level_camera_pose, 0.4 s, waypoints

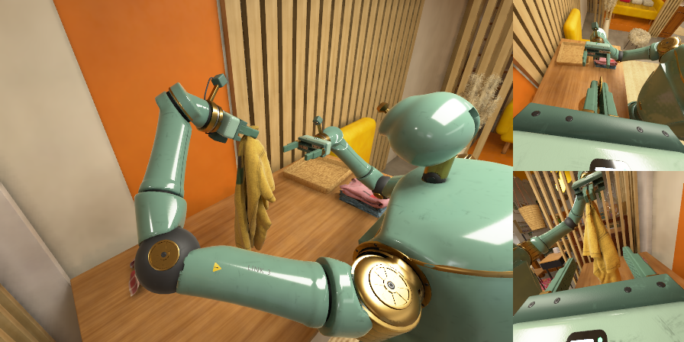R 111 350 718, -74 -8 -66, -67 0 75, 85. L -26 222 593, 66 51 55, 60 8 -79, 6. Base. Camera 1477, -3 50 87, 100 6 0
R528588429426492434433500575085 L493556398566551555560508421006 B500500500

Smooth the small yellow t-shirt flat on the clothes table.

R528593429425495433433500575079 L493556397562560550547523415003
